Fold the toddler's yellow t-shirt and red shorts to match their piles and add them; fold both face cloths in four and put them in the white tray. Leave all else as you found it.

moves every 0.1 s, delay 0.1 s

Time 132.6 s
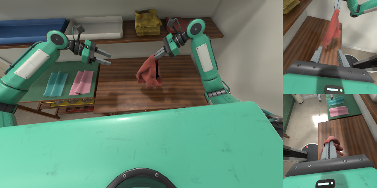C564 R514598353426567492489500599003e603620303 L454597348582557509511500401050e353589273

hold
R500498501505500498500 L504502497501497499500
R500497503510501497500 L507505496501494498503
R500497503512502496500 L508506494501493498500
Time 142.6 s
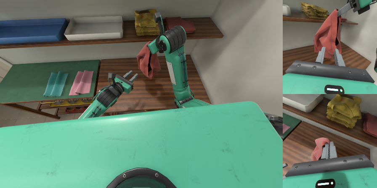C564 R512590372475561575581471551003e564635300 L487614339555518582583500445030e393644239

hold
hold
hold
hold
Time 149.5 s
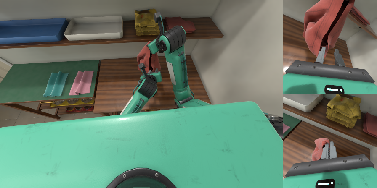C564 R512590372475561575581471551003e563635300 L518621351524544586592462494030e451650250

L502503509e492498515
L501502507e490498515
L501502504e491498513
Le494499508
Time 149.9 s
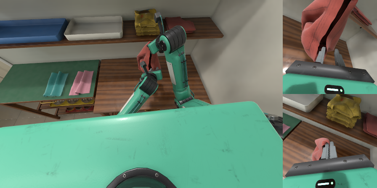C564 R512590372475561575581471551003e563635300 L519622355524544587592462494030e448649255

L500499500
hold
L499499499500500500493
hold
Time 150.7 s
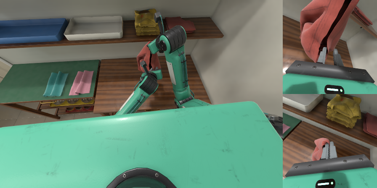C564 R512590372475561575581471551003e563635300 L519622355524544586592462494015e447649256

hold
hold
L499499498500500500494
L498499498
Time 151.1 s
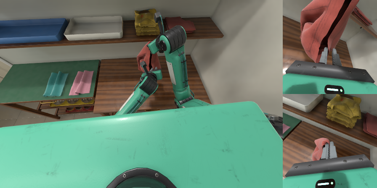C564 R512590372475561575581471551003e563635300 L519622355524544587592462493008e447649256

hold
hold
L499499499500500499492
hold
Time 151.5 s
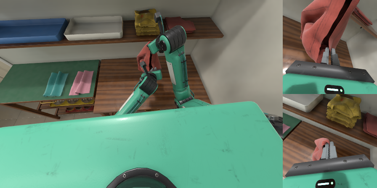C564 R512590372475561575581471551003e563635300 L519622355524544587592462493002e447649256

L499500499500500500500
hold
hold
hold
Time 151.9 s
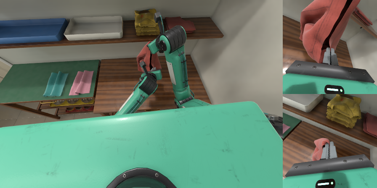C564 R512590372475561575581471551003e563635300 L519623355524544587592462493002e447649256

hold
hold
hold
hold
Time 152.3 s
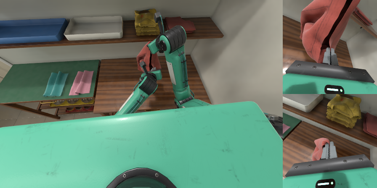C564 R512590372475561575581471551003e563635300 L519623355524544587592462493002e447649256

hold
hold
hold
hold
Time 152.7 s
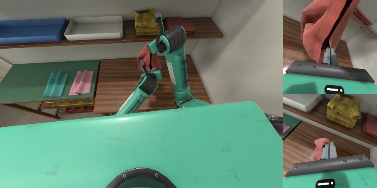C564 R512590372475561575581471551003e563635300 L519623355524544587592462493002e447649256

hold
hold
R499499499500500500515
R499499499500500500510
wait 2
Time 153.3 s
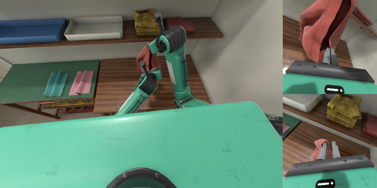C564 R512590372475561575581471551013e563635300 L519623355524544587592462493002e447649256

R499499498500500500512
hold
hold
hold
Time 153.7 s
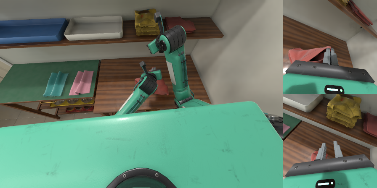C564 R512590372475561575581471551025e563635300 L519623355524544587592462493002e447649256

R500497497
R503493492
R505488486
R507486483
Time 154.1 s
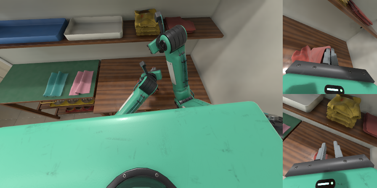C564 R513588370475561575581471551025e563634301 L519623355524544587592462493002e447649256

R508487484500500501504
R510493488498499503500
R510498492496498505500 L499499500500501501500
R511501494496498506500 L499498500499504504500
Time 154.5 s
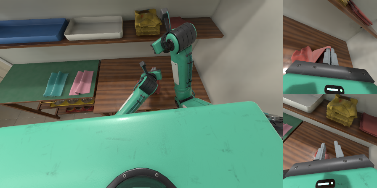C564 R517584364472562573581474552029e563634301 L519623355524544587592462493002e447649256

R511502495496498507500 L498498499498507507500
R512503496495499507500 L497497498498508508500
R513504497495499507500e512503494 L496497498498508508500
R515505497496498506500e524502493 L494496498498509509500
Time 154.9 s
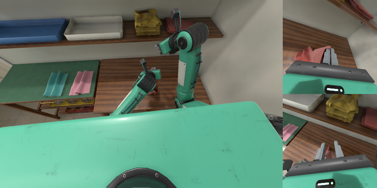C564 R522586363464563568582486556029e565636298 L518622355528549583594471485002e443648262

R517506497496498506500e530501492 L493496498498509509500
R518508497496498507500e532502489 L492495499498508508500
R518510497496498507505e533502485 L491495498498508508500
R518512498496498507500e534502482 L490495498498508509500
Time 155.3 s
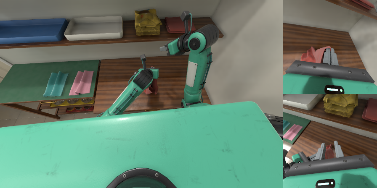C564 R529589362456564563581498559029e579637293 L515621355531555578595482474002e437645268

R519514498495498507500e531502480 L489494498499508509500
R521516498495498507500 L488494497498509509500
R521517499496498506500 L487493497498509508500
R521519499496498506500 L485492498498508508500
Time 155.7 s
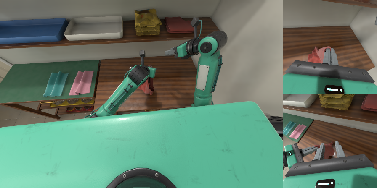C564 R539597362447563557578511561034e588640284 L510619354534562571592494461002e430642275

R523521499496498506500 L484492498498508508500
R525524500496499507500 L485491498498508509500
R526526500496499507500 L484492498498508509500
R526529501496498506500e503507478 L483492498498509508500
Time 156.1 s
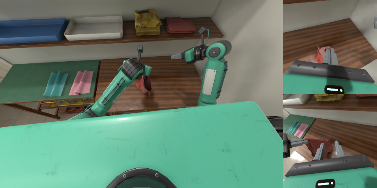C564 R549606362440561552576522562034e592643273 L504616354533567566588503452002e424638281

R527531502496498506504e502505480 L482492498498509508500
R529533502495498506500e503504480 L482491498498508509500
R527531500496499506497e504502483 L484491498498507508500
R516518499e502502491 L490495498499504504500
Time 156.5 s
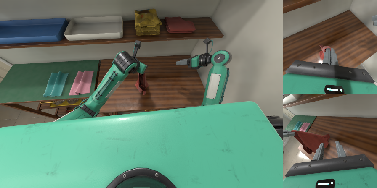C564 R562621364432557546571534562038e593645264 L497613353532574559579513441002e418633287

R505505499
R499499499
L499499499
hold
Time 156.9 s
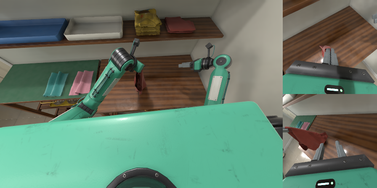C564 R564622364432557546571534562035e593645263 L496612353532574559579513440002e417633287

hold
hold
hold
R498498499
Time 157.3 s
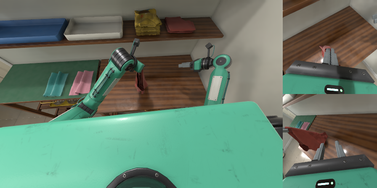C564 R563623364432557546571534562035e593645263 L496612353532574559579513440002e417633287

hold
hold
hold
hold
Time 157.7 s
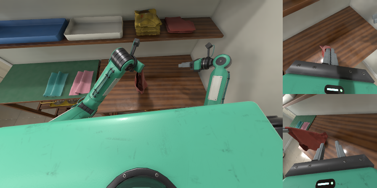C564 R563622364432557546571534562035e593645263 L496612353532574559579513440002e418633287

hold
hold
hold
hold
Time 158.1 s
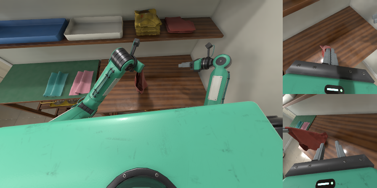C564 R563622364432557546571534562035e593645263 L496612353532574559579513440002e417633287

hold
hold
hold
hold
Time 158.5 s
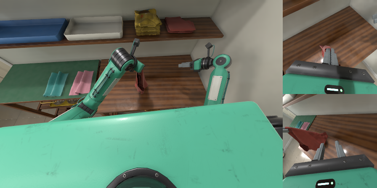C564 R563622364432557546571534562035e593645263 L496612353532574559579513440002e417633287

hold
hold
R496500497498500501500 L498498498501507503500
R493501496496500502500 L497496498502513506500
